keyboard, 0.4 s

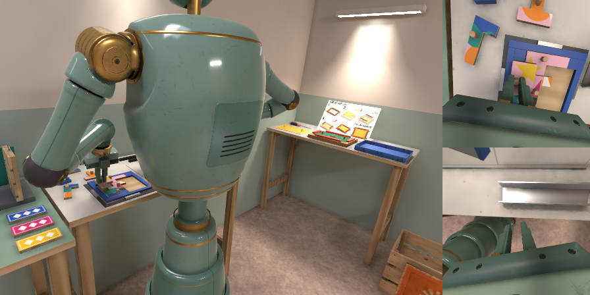R -5 445 1116, -23 97 13, 50 0 87, 20. L -426 462 895, -13 98 15, 75 -1 67, 11. Base. Camera 516, 2 32 95, 100 -8 0

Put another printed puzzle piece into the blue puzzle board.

L> d1 f7 x11
